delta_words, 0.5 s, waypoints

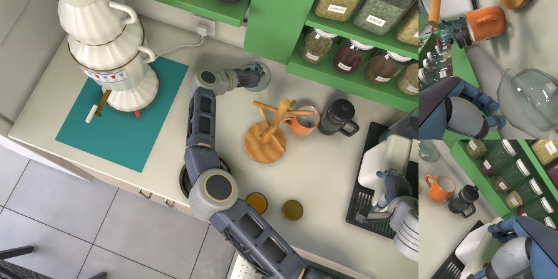R 402 817 118, 0 100 0, 36 0 93, 81, tips 13 -10 103, 18 89 104, 3 89 105, -11 90 102. L 134 963 528, 29 56 77, -95 5 32, 10, tips 14 -27 104, 16 -49 106, 3 -50 105, -10 -43 102. Camera 2065, 0 95 30, 100 0 0

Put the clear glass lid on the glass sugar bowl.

R right 0 L right 11 down 4 away 9 tipaway 0 close 10t501482494i500517493m500504498r500501500
